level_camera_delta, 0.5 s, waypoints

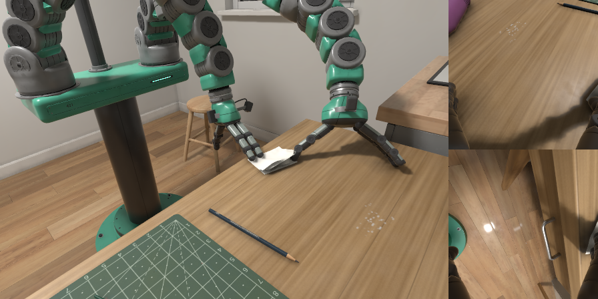R 6 377 607, 17 94 -28, 48 -33 -81, 126, tips 0 -102 125, 12 104 127, -12 104 127. L 237 336 479, -12 77 -63, -97 6 25, 126, tips 0 102 125, 12 -102 129, -12 -102 129. Camera 1099, -3 51 86, 100 6 0

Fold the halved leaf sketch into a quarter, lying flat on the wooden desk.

R498504501503501502500t500500500i500494504m500495504 L501467502499500496500t500500500i500500500m500500500
